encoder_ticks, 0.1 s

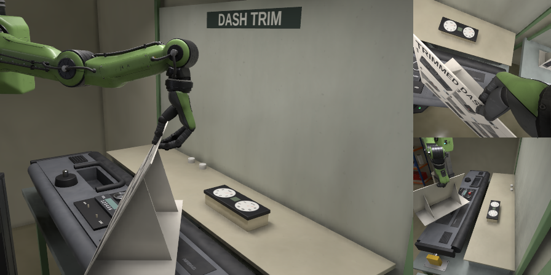R joints 74 20 30 -108 -29, 601 -377 1237, -65 -16 -74, 74 10 -67, 0, tips 16 37 124, 21 50 125, 6 49 123, -12 46 121. Torso joints 921. Base. Camera 696 -1280 1505, 2 96 -27, 100 -2 1
2896,2271,2388,816,1714,0,16,37,124,21,50,125,6,49,123,-12,46,121,921,0,0,2048

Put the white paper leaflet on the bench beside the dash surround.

2884,2250,2404,823,1628,0,17,71,106,19,28,114,5,43,120,-11,42,119,921,0,0,2048
